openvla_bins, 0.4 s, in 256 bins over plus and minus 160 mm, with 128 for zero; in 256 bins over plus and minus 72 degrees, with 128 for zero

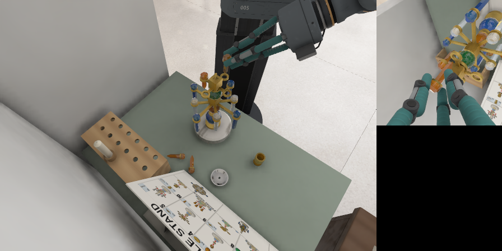R 113 -172 551, -77 26 58, 63 43 64, 26. Base. Camera 706, -7 -50 -86

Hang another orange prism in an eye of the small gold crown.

128 130 130 128 128 128 48 128 128 128
